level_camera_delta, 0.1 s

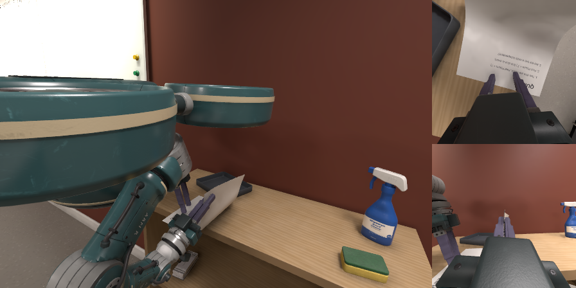R -7 331 595, 53 -40 75, 84 11 -53, 2. L -96 444 729, 26 96 -6, -21 0 -98, 40. Camera 459, 1 27 96, 100 -3 0

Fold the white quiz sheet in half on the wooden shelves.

R475496514484500475498 L497505500500500501500
